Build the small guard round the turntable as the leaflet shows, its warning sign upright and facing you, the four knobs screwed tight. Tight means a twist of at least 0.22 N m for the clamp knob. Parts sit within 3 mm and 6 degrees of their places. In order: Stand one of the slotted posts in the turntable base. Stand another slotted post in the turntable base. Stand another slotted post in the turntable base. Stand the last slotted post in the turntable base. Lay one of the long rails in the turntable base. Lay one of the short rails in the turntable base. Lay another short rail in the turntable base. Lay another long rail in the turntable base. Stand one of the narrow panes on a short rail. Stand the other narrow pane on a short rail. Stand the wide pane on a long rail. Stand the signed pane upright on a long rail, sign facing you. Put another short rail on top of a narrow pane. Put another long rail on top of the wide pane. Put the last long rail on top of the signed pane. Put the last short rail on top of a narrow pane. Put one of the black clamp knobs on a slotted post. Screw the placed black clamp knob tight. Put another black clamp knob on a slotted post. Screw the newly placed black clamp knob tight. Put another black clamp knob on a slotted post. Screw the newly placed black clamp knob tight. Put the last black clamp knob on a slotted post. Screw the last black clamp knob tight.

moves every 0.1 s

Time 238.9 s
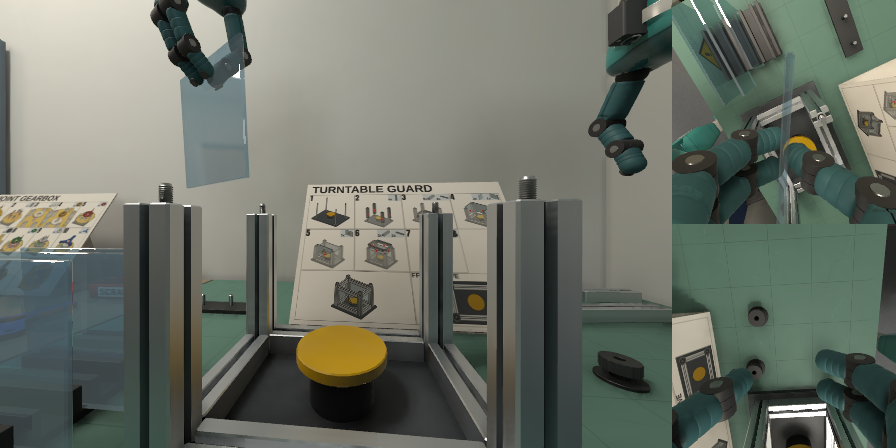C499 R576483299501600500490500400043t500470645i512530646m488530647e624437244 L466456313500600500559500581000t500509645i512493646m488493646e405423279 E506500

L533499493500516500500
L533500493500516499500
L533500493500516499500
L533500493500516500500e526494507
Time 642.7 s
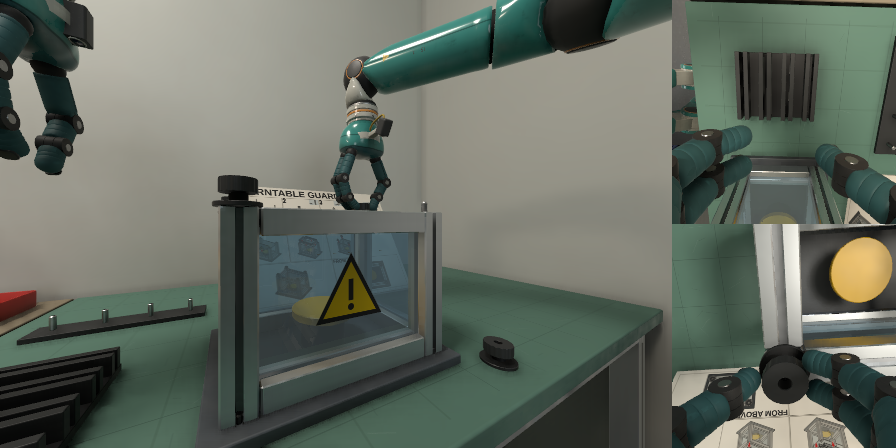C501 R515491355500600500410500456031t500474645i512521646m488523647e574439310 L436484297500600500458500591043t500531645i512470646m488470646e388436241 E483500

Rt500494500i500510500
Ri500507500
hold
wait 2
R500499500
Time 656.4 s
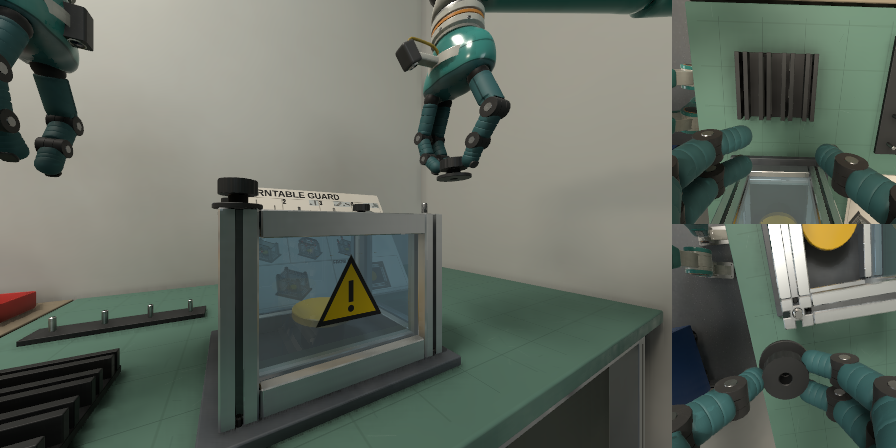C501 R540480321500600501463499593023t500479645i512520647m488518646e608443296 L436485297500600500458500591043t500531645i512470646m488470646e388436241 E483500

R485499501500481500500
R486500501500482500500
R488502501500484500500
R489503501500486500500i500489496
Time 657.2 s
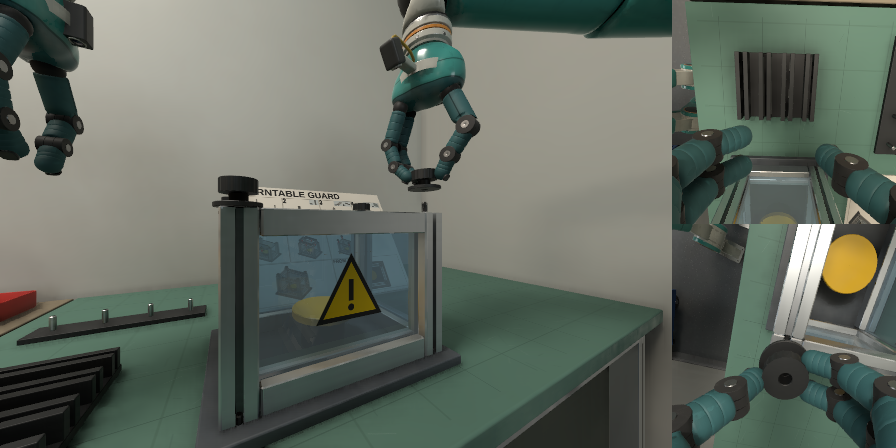C501 R532484322500600500432500573023t500479645i512520646m488518646e602444302 L436484297500600500458500591043t500531645i512470646m488470646e388436241 E483500

R501505500
hold
hold
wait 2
R500501500500500499500
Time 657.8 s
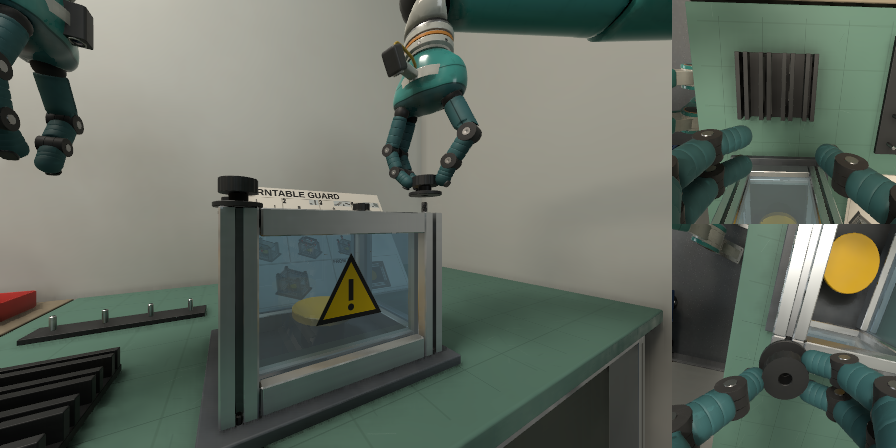C501 R532485322499600500432499573023t500479645i512520646m488518646e602445301 L436484297500600500458500591043t500531645i512470646m488470646e388436241 E483500

hold
R499502501
R500503500
hold
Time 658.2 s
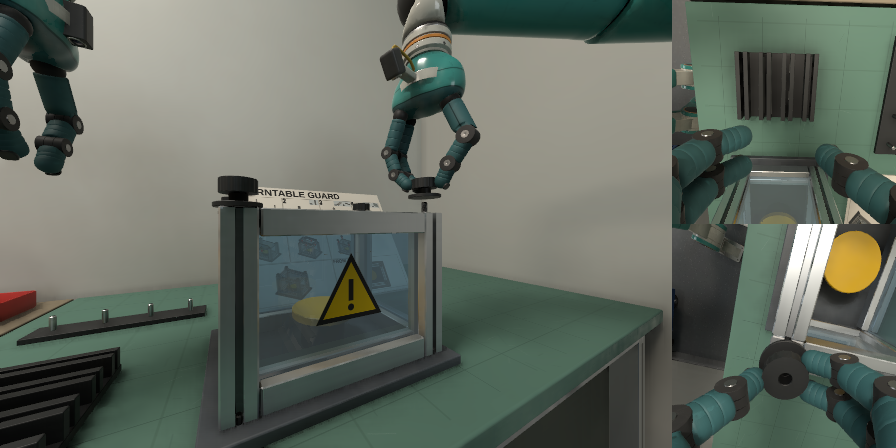C501 R532486322500600500432500573023t500479645i512520646m488518646e602445302 L436484297500600500458500591043t500531645i512470646m488470646e388436241 E483500

R500502500
R500502500
R500503500
R501503500
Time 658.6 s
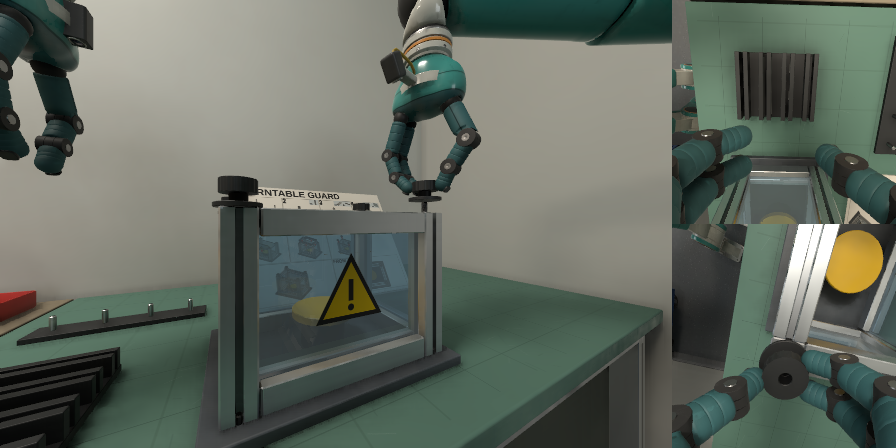C501 R532487322500600500432500573023t500479645i512520646m488518646e602446302 L436484297500600500458500591043t500531645i512470646m488470646e388436241 E483500

R501503500
R500502500
R500502500
R500503500
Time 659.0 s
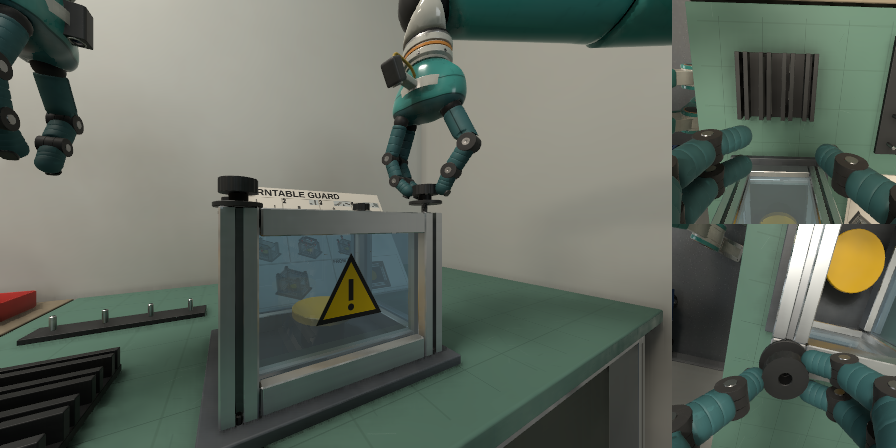C501 R532488322500600500432500573023t500479645i512520646m488517646e602446302 L436484297500600500458500591043t500531645i512470646m488470646e388436241 E483500

R501503500
R501502500
R500502500
R500503500
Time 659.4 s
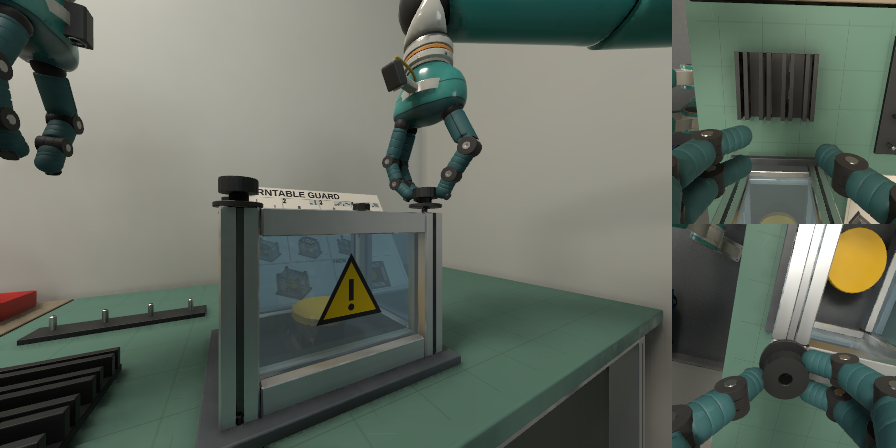C501 R532489322500600500432500573023t500479645i512520646m488518646e603446302 L436484297500600500458500591043t500531645i512470646m488470646e388436241 E483500

R500504500e500498499
R500503500
R501500500
hold
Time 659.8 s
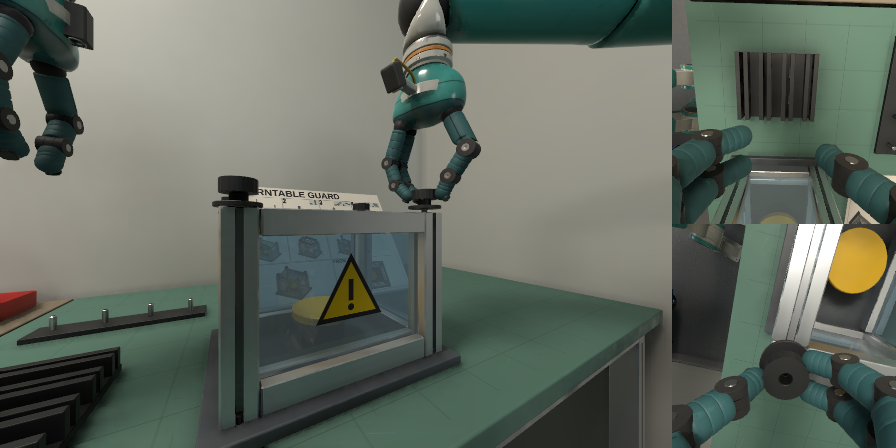C501 R532489322500600500432500573023t500479645i512520646m488518646e603446302 L436484297500600500458500591043t500531645i512470646m488470646e388436241 E483500

hold
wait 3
R500500500500503500500
R501500500500512500500
R501501500500523500500
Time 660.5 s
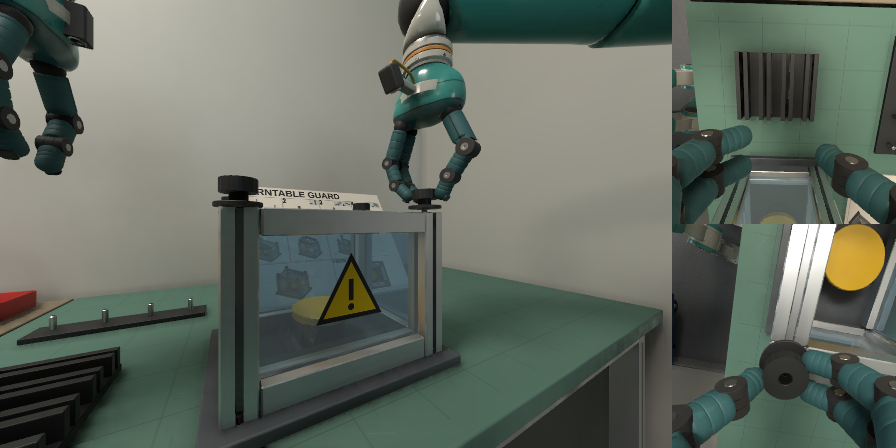C501 R532489322500600500435500576023t500479645i512520646m488518646e603446301 L436484297500600500458500591043t500531645i512470646m488470646e388436241 E483500

R501501500500534500500
R501500500500541500500
R501500500500543500500
R500501500500544500500
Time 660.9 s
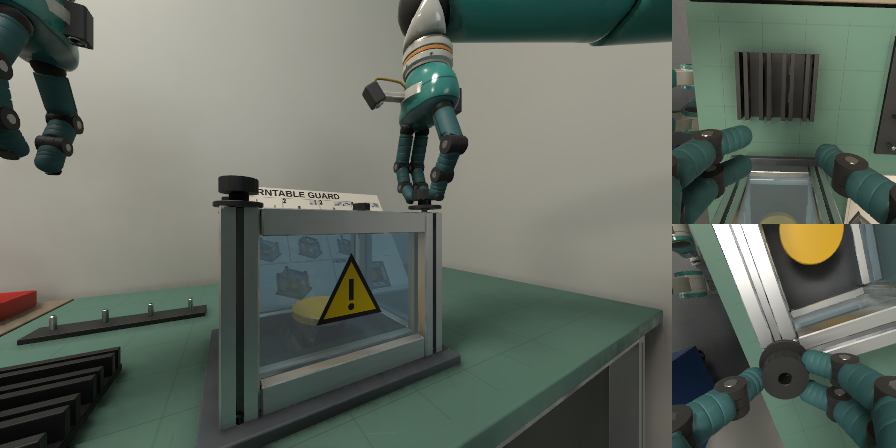C501 R532489322500600500490500599023t500479645i512520646m488518646e603445301 L436484297500600500458500591043t500531645i512470646m488470646e388436241 E483500

R500501500500544500500
R501500500500544500500
R501501500500544500500
R500501500500544500500
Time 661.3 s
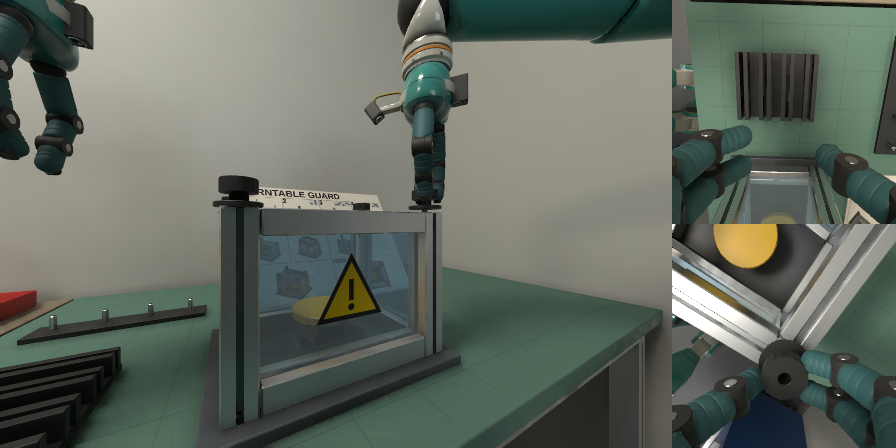C501 R532489322500600500553500585023t500479645i512520646m488517646e603444301 L436484297500600500458500591043t500531645i512470646m488470646e388436241 E483500

R500500500500543500500
R501501501500543500500
R501501501500544500500
R501500501500544500500i500491498
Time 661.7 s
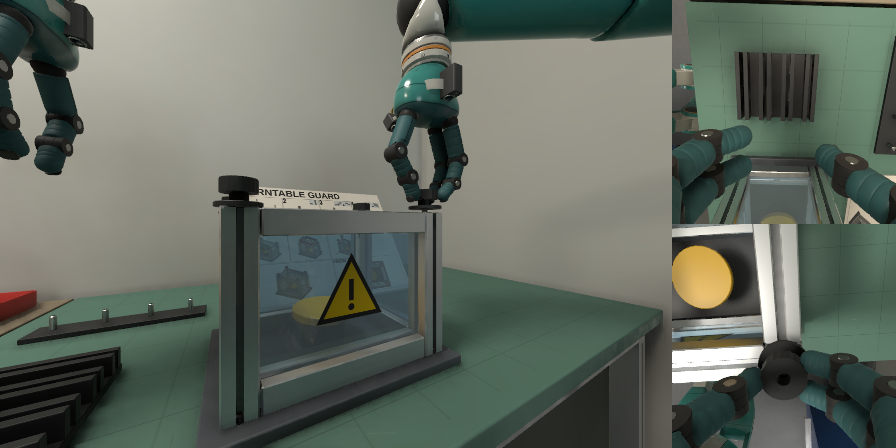C501 R532490322500600500590500543023t500478645i512519646m488517646e603443301 L436484297500600500458500591043t500531645i512470646m488470646e388436241 E483500

R501501501500544500500
R501501501501544500500
R501501501501544500500
R501500501500544500500
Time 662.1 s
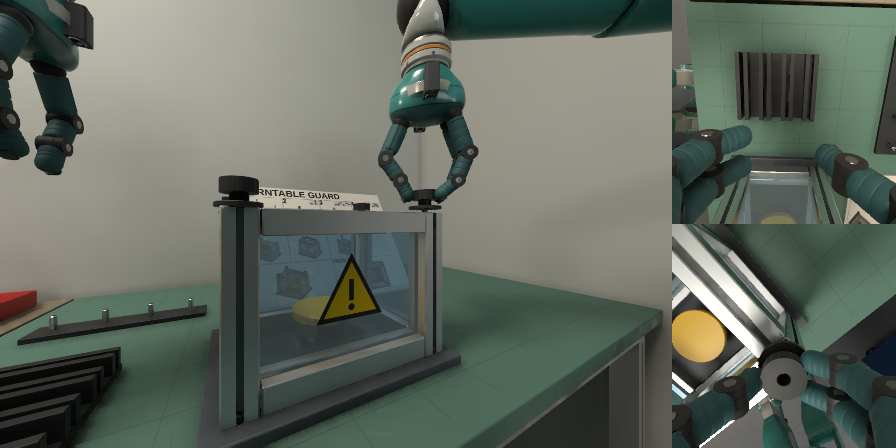C501 R532490322500600501598500479023t500478645i512519646m488517646e603442300 L436484297500600500458500591043t500531645i512470646m488470646e388436241 E483500

R501501501499544500500
R501501501500544500500
R501501501500544499500
R501501501500544499500
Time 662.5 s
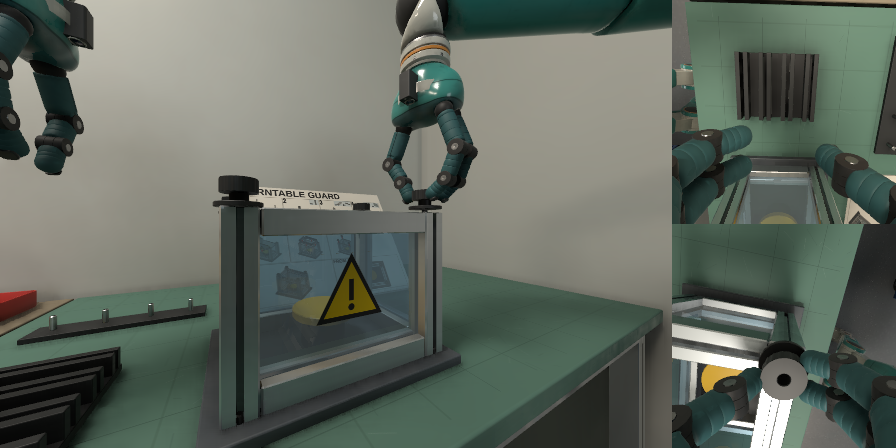C501 R531490322500600500558500419023t500478645i512519646m488517646e602442300 L436484297500600500458500591043t500531645i512470646m488470646e388436241 E483500

R502500501500544500500
R502501501500543500500
R502501501500543500500
R502501501500544500500
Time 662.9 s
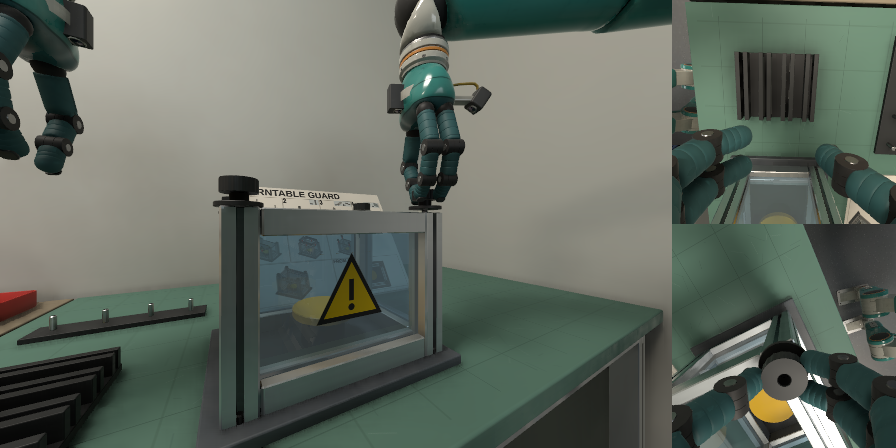C501 R531490322500600500497500400023t500479645i512519646m488517646e602441300 L436484297500600500458500591043t500531645i512470646m488470646e388436241 E483500

R502501501500544500500
R502500501500544500500
R502501500500544500500
R502501500500544500500
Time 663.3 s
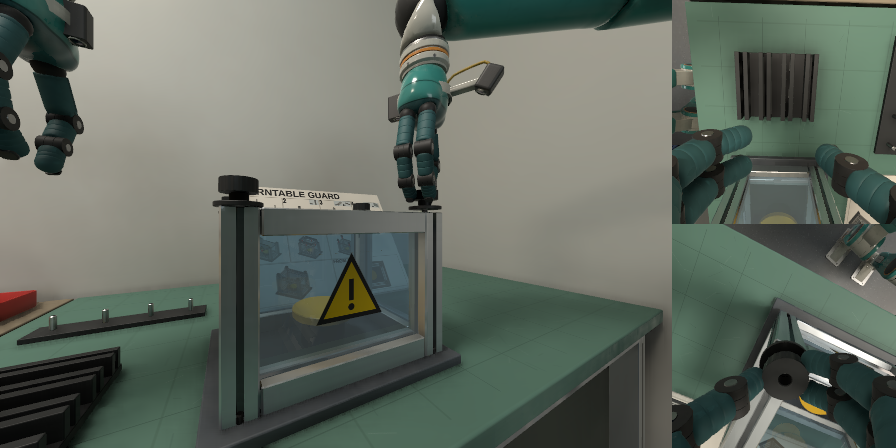C501 R531490322500600500436500423023t500479645i512520647m488518646e602440299 L436484297500600500458500591043t500531645i512470646m488470646e388436241 E483500

R502500500500543500500
R502501500500544500500
R502501500500543500500
R502500499500537500500
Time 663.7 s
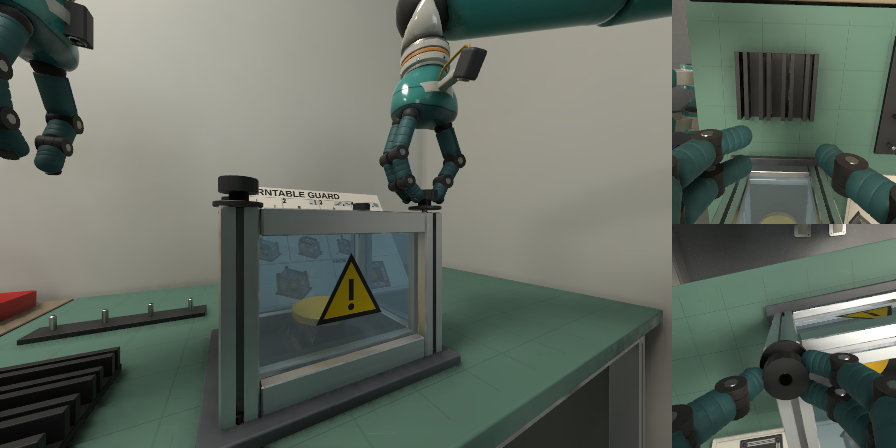C501 R532490323500600500403500477023t500479645i512520647m488518646e602439298 L436484297500600500458500591043t500531645i512470646m488470646e388436241 E483500

R501501500500528500500
R501501500500516500500
R501500500500506500500
hold
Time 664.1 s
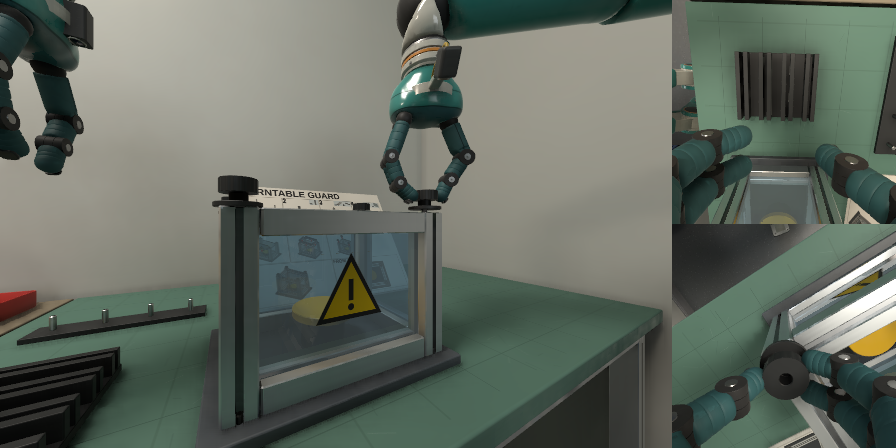C501 R532490323500600500400500504023t500479645i512520647m488518646e602439298 L436484297500600500458500591043t500531645i512470646m488470646e388436241 E483500

hold
Rt500507498i500493498m500495499
Rt500501500i500499500m500499500
R501501500t500499500i500501500m500501500
Rt500497500i500502500m500502500
Rt500496500i500503500m500503500
Rt500494500i500505500m500506500
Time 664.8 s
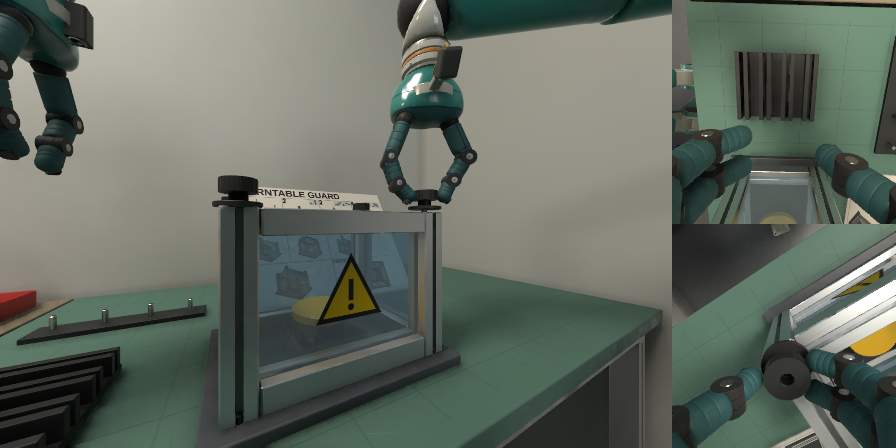C501 R532490322500600500400500504030t500476646i512524647m488521646e603439298 L436484297500600500458500591043t500531645i512470646m488470646e388436241 E483500

Rt500496500i500505500m500507500
Rm500505500
Rt500499500i500501499
hold
R499500499
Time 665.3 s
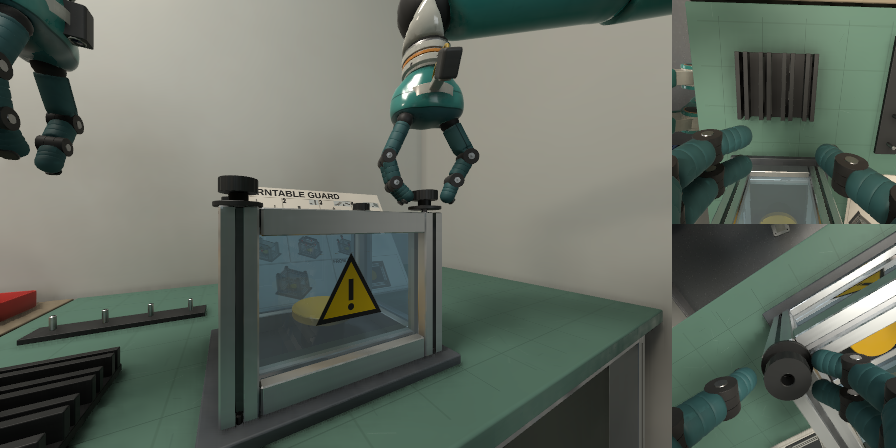C501 R532490322500600500400500504038t500472646i512527646m488527646e603439298 L436484297500600500458500591043t500531645i512470646m488470646e388436241 E483500

hold
R499500499500496500500
R500500499500486500500
R500500499500473500500
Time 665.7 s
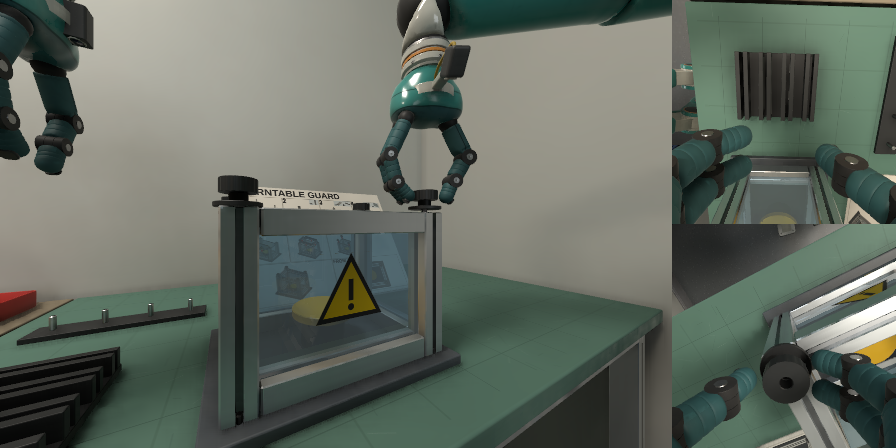C501 R532490322500600500401500489038t500472646i512527646m488527646e602439298 L436484297500600500458500591043t500531645i512470646m488470646e388436241 E483500

R500500500500459500500e500501501
R500500500500450500500e499502502
R500500500500447500500e499504502
R500501500500447499500e499505503
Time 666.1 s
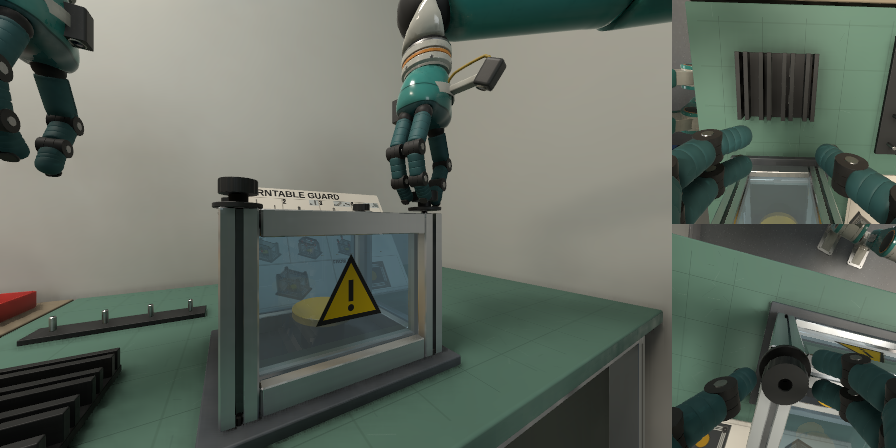C501 R532490322500600500427500432038t500472646i512527646m488527646e603440299 L436485297500600500458500591043t500531645i512470646m488470646e388436241 E483500

R500500501500447499500e499505503
R500499501500446500500e500504502
R501501500499446500500e500506503
R500500500500447500500e501505502
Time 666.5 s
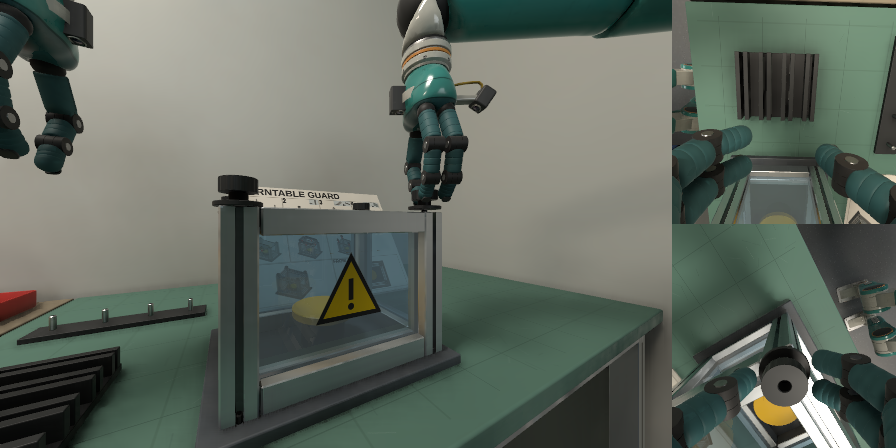C501 R532490322500600500509500400038t500472646i512527646m488527646e603442300 L436484297500600500458500591043t500531645i512470646m488470646e388436241 E483500

R500500500500447500500e500504502
R500501500500446500500e500506503
R499499500500446500500e500504502
R500500500500447500500
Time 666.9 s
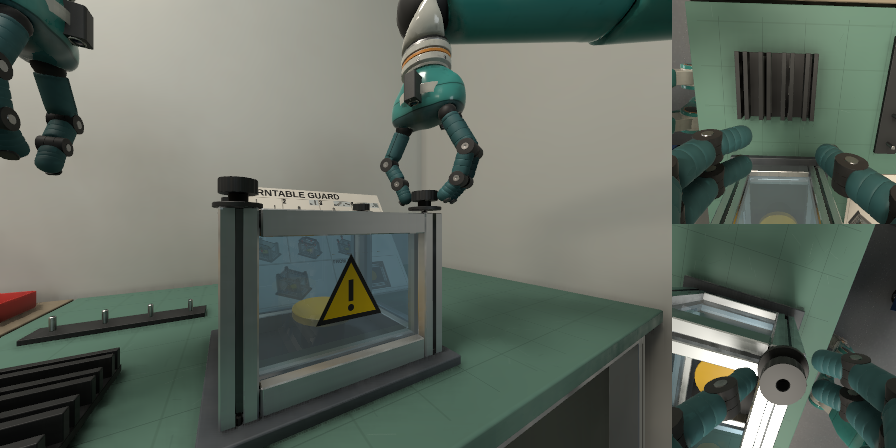C501 R532490322500600500578500438038t500472646i512527646m488527646e602444301 L436485297500600500458501591043t500531645i512470646m488470646e388436241 E483500

R500500500500447500500
R500499500500447500500
R500501500500446499500
R500500500500446500500e499503502
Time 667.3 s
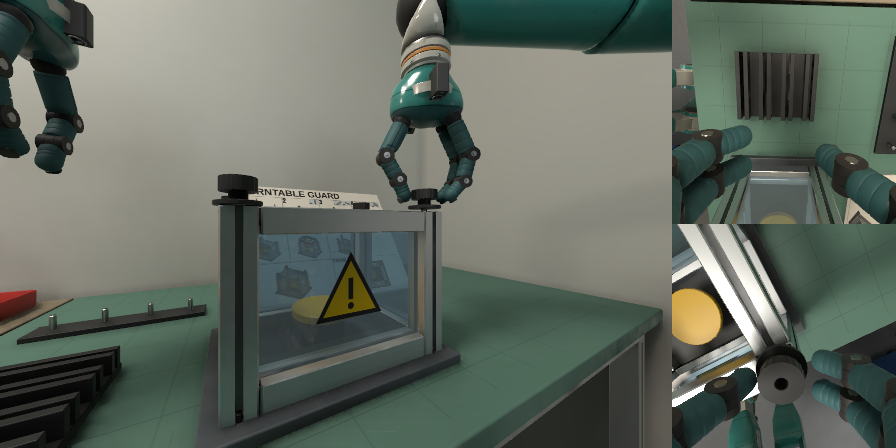C501 R532490322500600500599500514038t500472646i512527646m488527646e602447303 L436484297500600500458500591043t500531645i512470646m488470646e388436241 E483500

R500500500500447500500e500502501
R500500500500447500500e500503501
R501501499499447500500e499505502
R501499500500447500500
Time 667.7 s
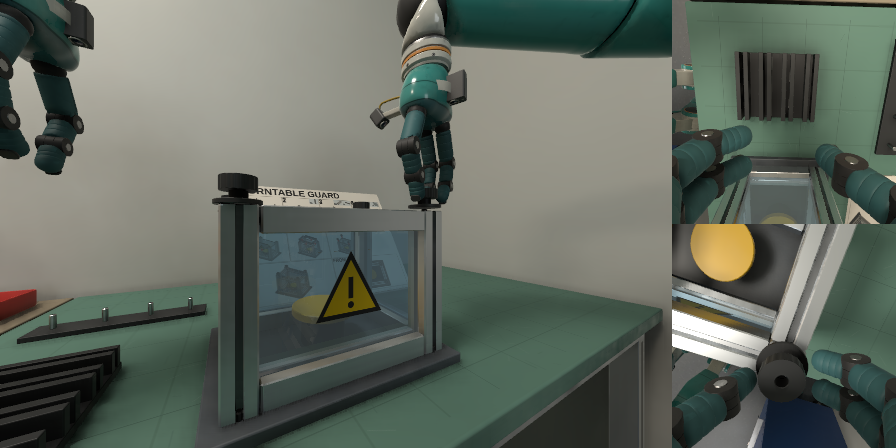C501 R532489322500600500559500581038t500472646i512527646m488527646e602448303 L436484298500600500458500591043t500531645i512470646m488470646e388436241 E483500

R500499500500446500500
R500501500500446500500
R500501500500447500500e499504502
R500500500500447500500e499503502
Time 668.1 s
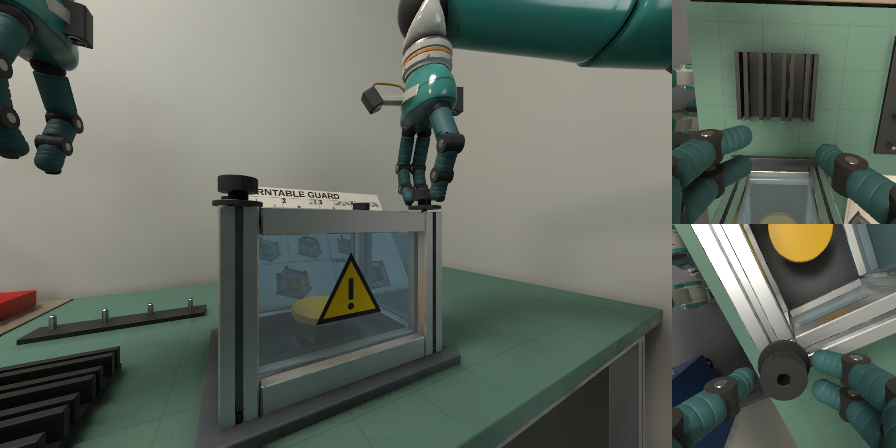C501 R532490322500600500482500598038t500472646i512527646m488527646e602451304 L436484297500600500458500591043t500531645i512470646m488470646e388436241 E483500

R499500500500446500500e498505503
R500501500500451499500e498506503
R500501500500461499500e498505503
R500499500500474500500e499502501
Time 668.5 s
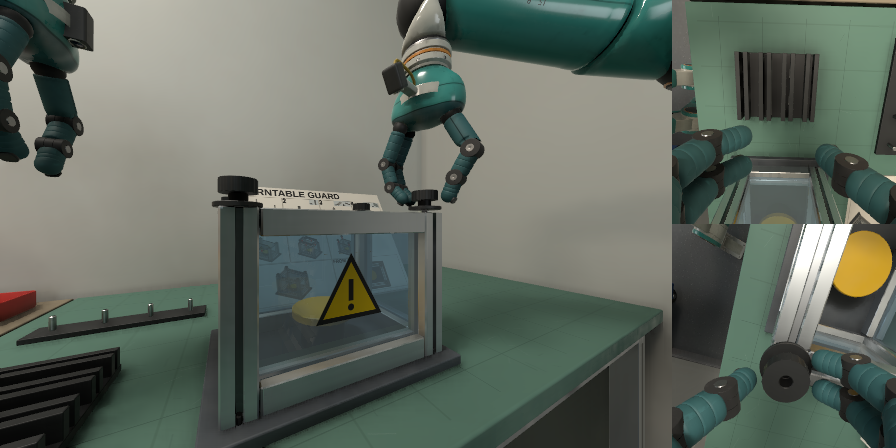C501 R532490322501600500426500567038t500472646i512527646m488527646e601454305 L436484297500600500458500591043t500531645i512470646m488470646e388436241 E483500

R500499500500487500500
hold
hold
hold
Rt500505500i500496500m500495500
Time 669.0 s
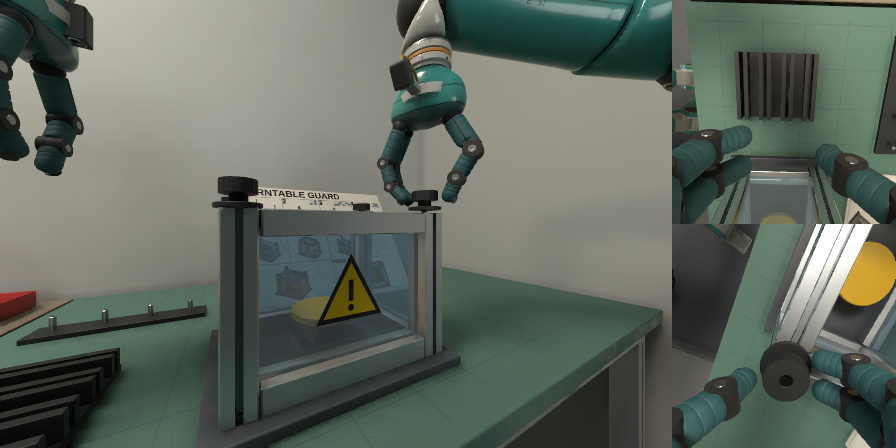C501 R532490322501600500421500562038t500472646i512527646m488527646e601454305 L436484297500600500458500591043t500531645i512470646m488470646e388436241 E483500

hold
Rt500505500
Rt500505500i500496500m500495500
Rt500505500i500496500m500495500
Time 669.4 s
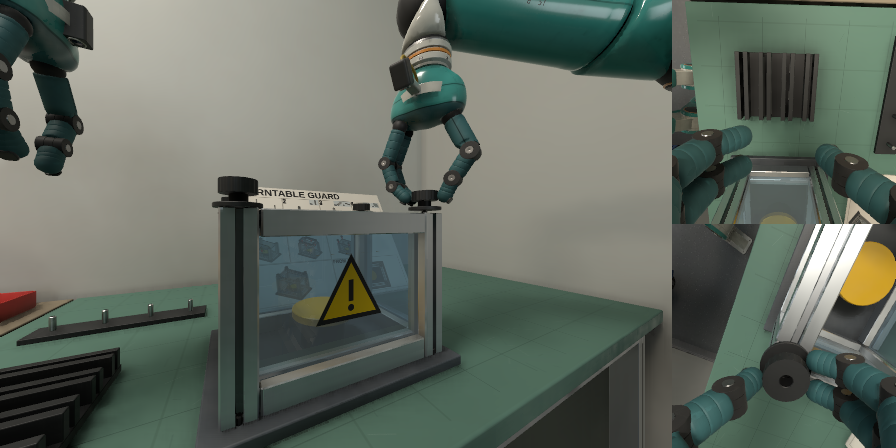C501 R532490322501600500421500562028t500478646i512523646m488522646e601454305 L436484297500600500458500591043t500531645i512470646m488470646e388436241 E483500

Rt500501500i500496500m500495500
Rt500502499i500500501m500499500
Rt500506498i500497499m500497499
R500501500500504500500t500511496i500494498m500494498
R500501500500513500500t500512496i500492497m500492497
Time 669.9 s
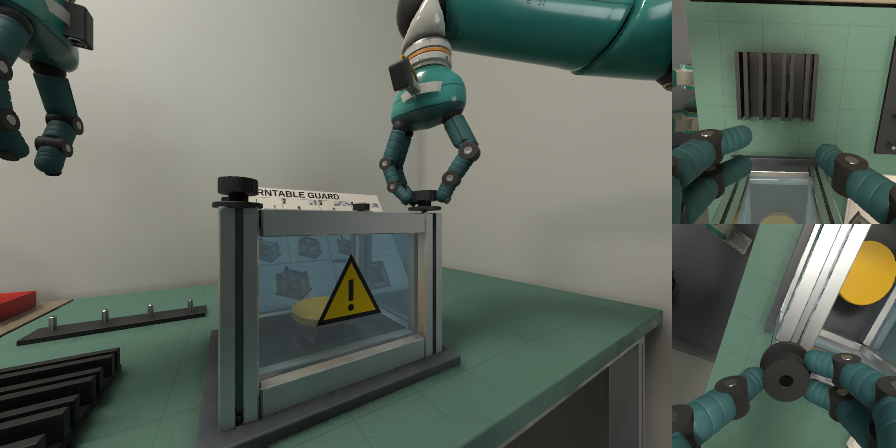C501 R532490322501600500422500562025t500479646i512522647m488520647e601454305 L436485297500600500458500591043t500531645i512470646m488470646e388436241 E483500

R500500500500524500500
R499500501500537500500
R499500501500545500500
R500500501500547501500e502493496
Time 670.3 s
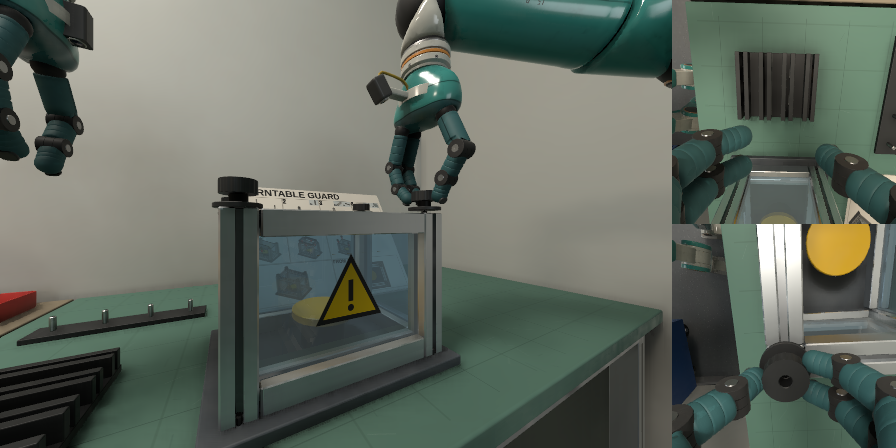C501 R532490322501600500463501593023t500479645i512521646m488519646e601453305 L436484297500600500458500591043t500531645i512470646m488470646e388436241 E483500

R500500501500548501500e503493496
R500499501500548500500e502494497
R500499501501548500500e501493497
R500500501501548500500e501494497
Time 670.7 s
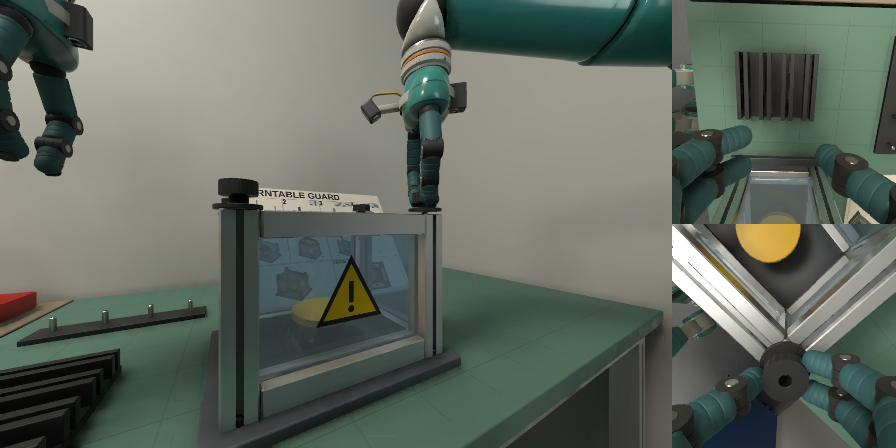C501 R532491322500600500534500594023t500479645i512520646m488519646e602450304 L436485297500600500458500591043t500531645i512470646m488470646e388436241 E483500

R501500501500548500500
R501499502500548500500
R501500502500548500500
R501500501501548500500
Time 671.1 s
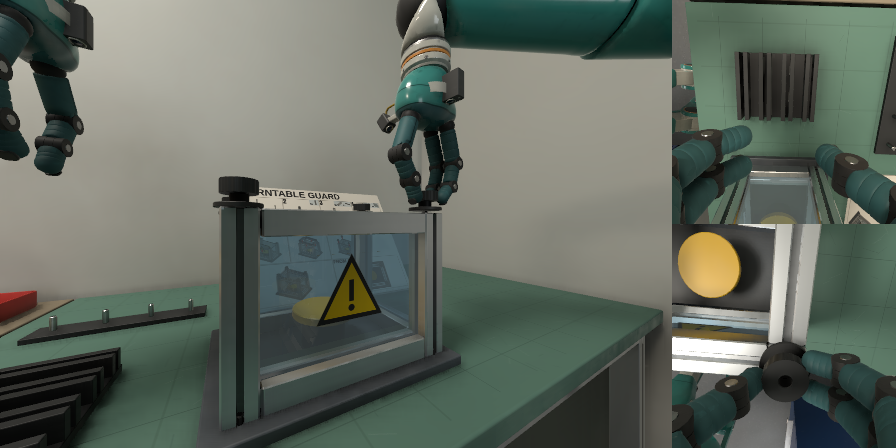C501 R532490322500600500583500556023t500479645i512520646m488519646e602449303 L436484297500600500458500591043t500531645i512470646m488470646e388436241 E483500

R502499501501548500500e501493496
R502499502500548500500e501493496
R502499501500548500500e501494497
R503499501500548499500
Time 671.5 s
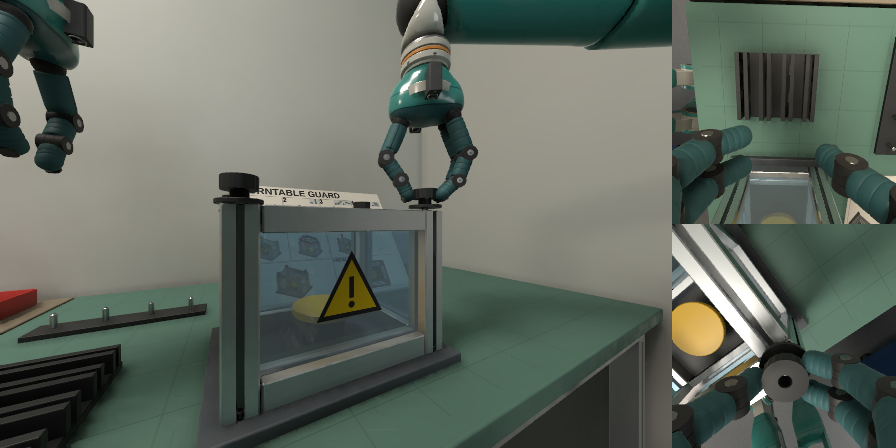C501 R532489322499600500598501479024t500479646i512520646m488519646e603445302 L436484297500600500458500591043t500531645i512470646m488470646e388435241 E483500

R503500501500548499500
R502500501500548500500
R503499501500548500500
R503499501500548500500e501493496
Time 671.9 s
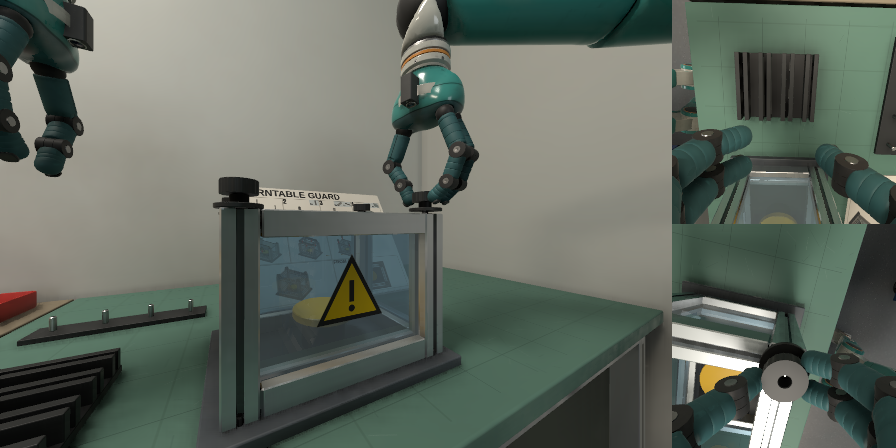C501 R532490322500600500560500420023t500479646i512520646m488519646e603445301 L436485297500600500458501591043t500531645i512470646m488470646e388436241 E483500

R503500500500548499500
R503500500500548499500
R502500500500548500500
R502499500500548500500
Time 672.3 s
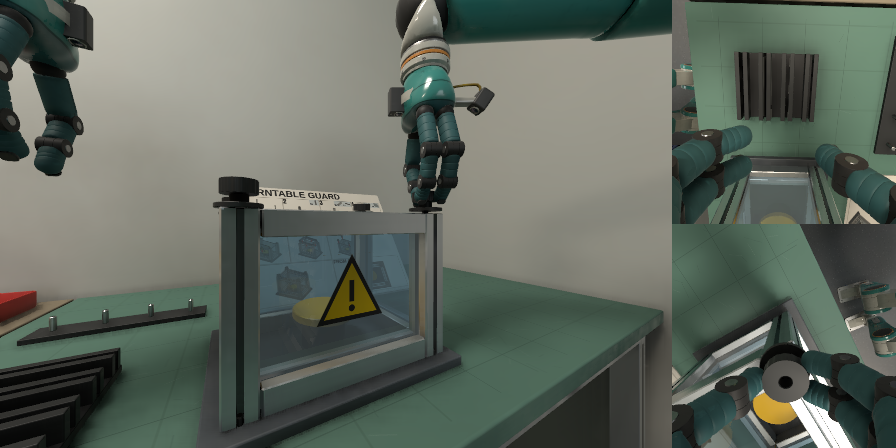C501 R532490322500600501491501400023t500479646i512520646m488519646e603443300 L436485297500600500458500591043t500531645i512470646m488470646e388436241 E483500

R502499499500547500500e500494496
R502500499500547500500e500493496
R502499499500548500500e501495497
R502499499500548500500e500494497
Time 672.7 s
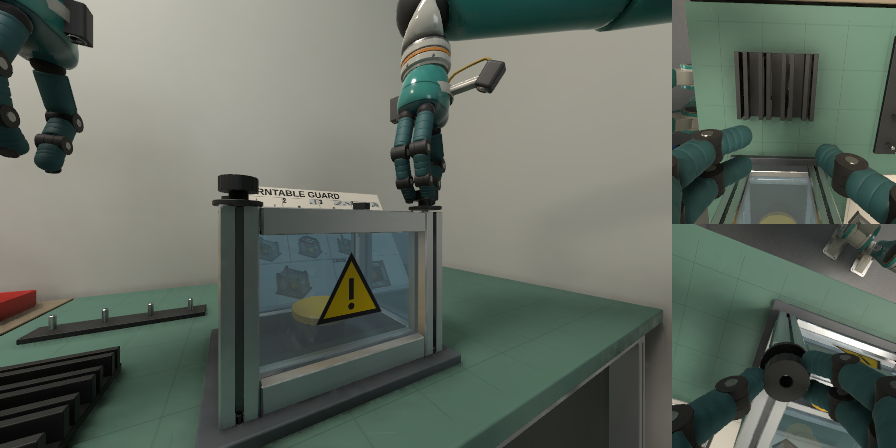C501 R532490322500600501428501431023t500480645i512520646m488519646e603440299 L436484297500600500458500591043t500531645i512470646m488470646e388435241 E483500

R501500498500544500500
R501499498500535500500
R501499498499523500500
R500499499499511500500
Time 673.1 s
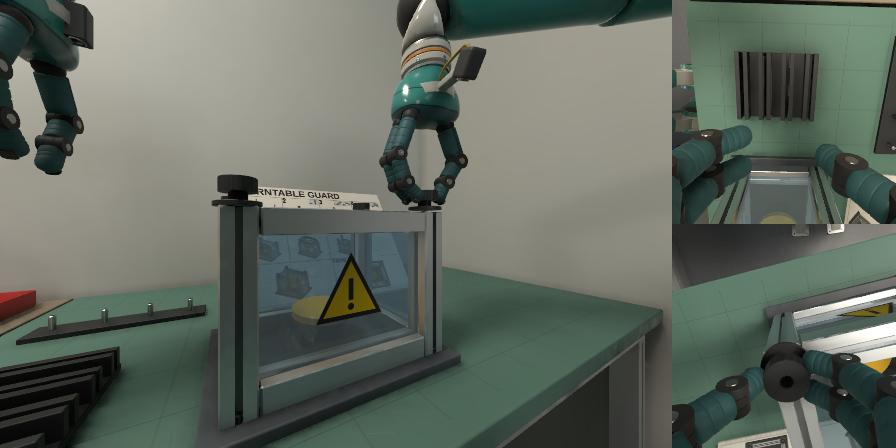C501 R532490322500600500403500476023t500480645i512520646m488520646e602439298 L436484297500600500458501591043t500531645i512470646m488470646e388436241 E483500

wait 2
Rt500510497i500495499m500493498
Rt500504499i500498500m500497500
Rt500499500i500501500m500501500
Rt500498500i500502500m500502500
Rt500497500i500503500m500503500
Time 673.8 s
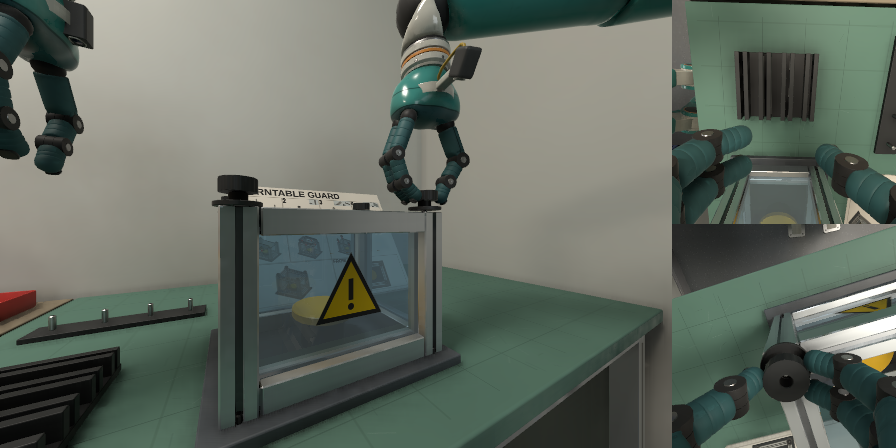C501 R532490322500600500402500479027t500478646i512522646m488521647e602439298 L436484297500600500458500591043t500531645i512470646m488470646e388436241 E483500

R500500499t500496500i500504500m500504500
Rt500495500m500505500
Ri500503500
hold
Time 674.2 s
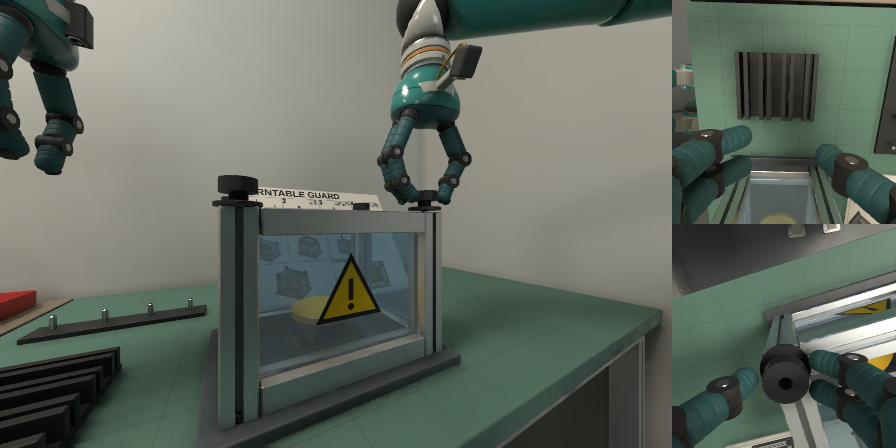C501 R532490322500600500402500479036t500473646i512526646m488526647e602439299 L436484297500600500458500591043t500531645i512470646m488470646e388436241 E483500

hold
hold
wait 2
R500501501500492500500
R500501501500480500500
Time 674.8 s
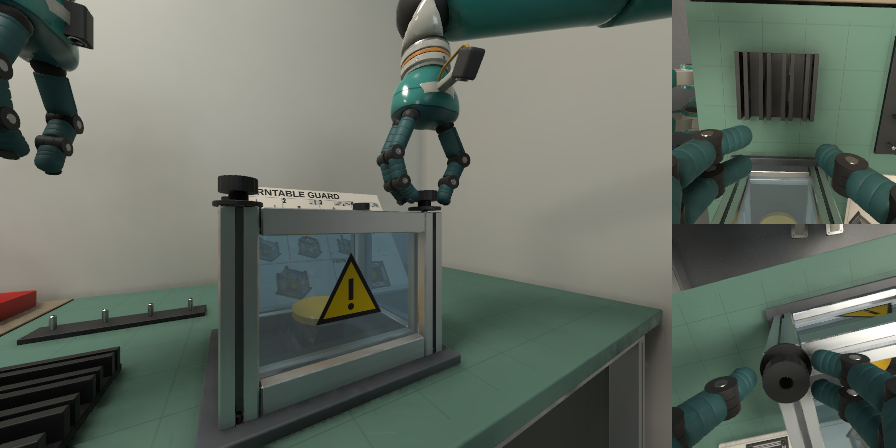C501 R532490322500600500405500470038t500472646i512527646m488527647e602439299 L436484297500600500458500591043t500531645i512470646m488470646e388436241 E483500

R500500500500467500500
R500500500500456500500e500502501
R500500500500450500500e500502501
R500500500500449500500e500503502
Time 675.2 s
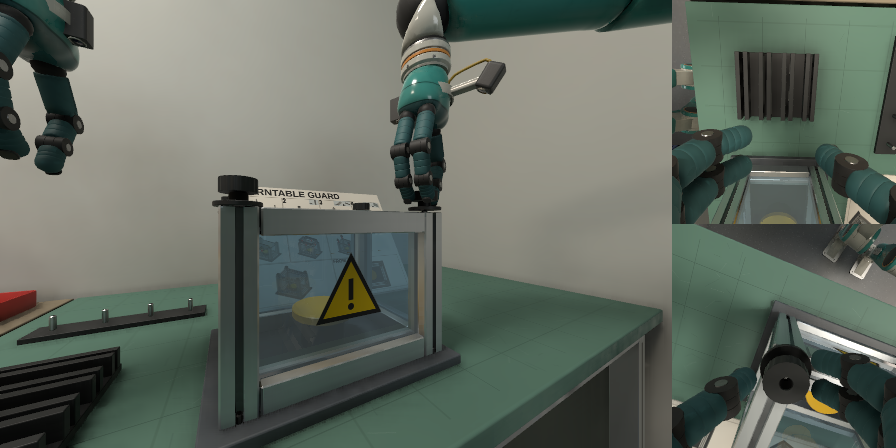C501 R532490322500600500444500417038t500472646i512527646m488527647e602440299 L436484297500600500458500591043t500531645i512470646m488470646e388436241 E483500

R500500500500449500500
R500500500500449500500
R500501500500449500500
R499500500500449500500
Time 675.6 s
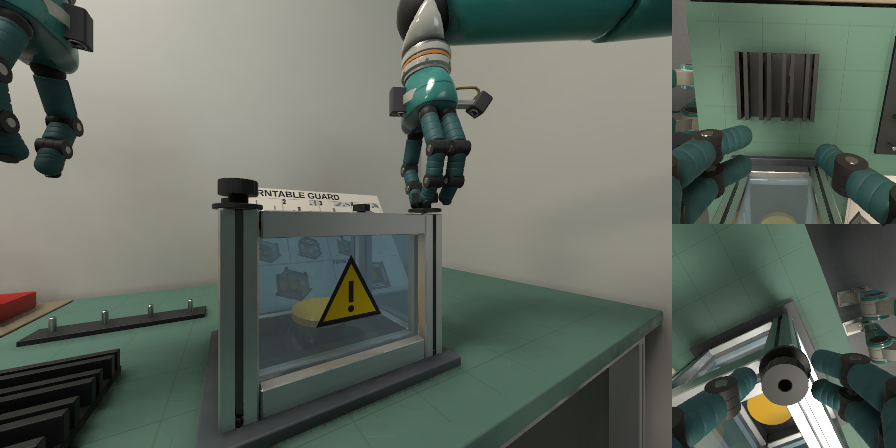C501 R532491322500600500508500400038t500472646i512527646m488527647e603444300 L436485297500600500458501591043t500531645i512470646m488470646e388436241 E483500

R500500499500449500500e500503501
R500500499500449500500e500502501
R500500500500449500500e500504502
R500500500500449500500e499504502
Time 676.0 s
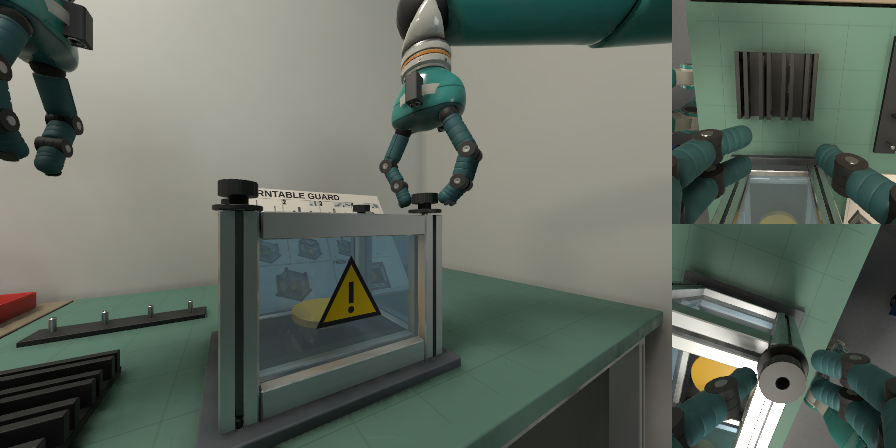C500 R529490321500600500581500441038t500472646i512527646m488527647e600444300 L434484297500600500458500591043t500531645i512470646m488470646e385435240 E483500

R500501501500449500500e499505502
R500499501500449500500e500504502
R500499500500449500500
R500500500500449500500
